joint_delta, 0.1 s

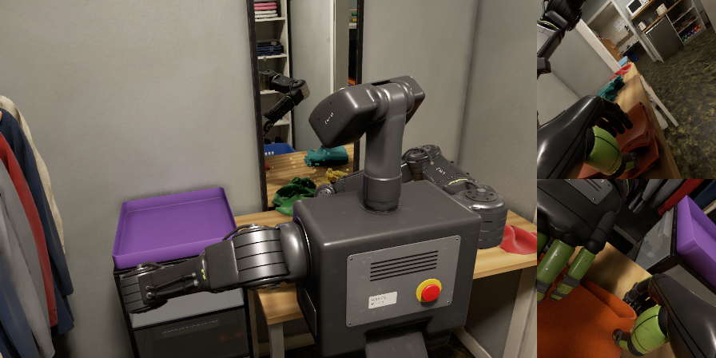R joints 89 18 -113 83 112 -39 -36, 473 21 837, 0 -8 -100, 4 100 -8, 33, tips 14 23 124, 21 71 126, 4 71 125, -13 71 122, -27 73 109. L joints 49 50 -81 116 100 -26 -50, 331 14 835, 2 -43 -90, -4 90 -43, 32, tips 15 -23 124, 21 -70 125, 4 -71 125, -12 -71 122, -28 -73 109. Torso joints 407. Base. Camera -564 313 1580, 90 -18 -40, -22 -97 -6

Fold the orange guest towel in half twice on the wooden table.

R500497500499500500502503t500498500i500502500m500502500r500502500l500502500 L498503502501503499496504t500502500i500497500m500498500r500498500l500497500 B500500500
